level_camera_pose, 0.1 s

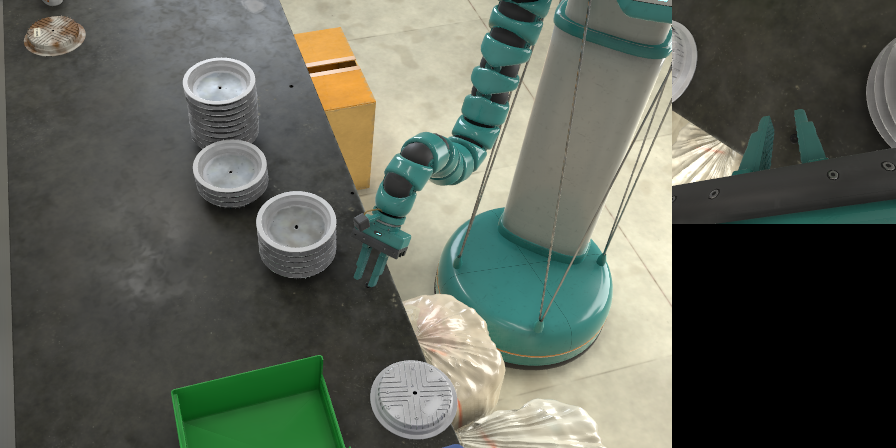R 91 1350 996, -29 83 -48, -82 4 56, 25. Camera 1406, 2 76 65, 100 -2 0
R523838499471583452418504556025

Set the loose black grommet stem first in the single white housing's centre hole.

R524838501470583454418501557025
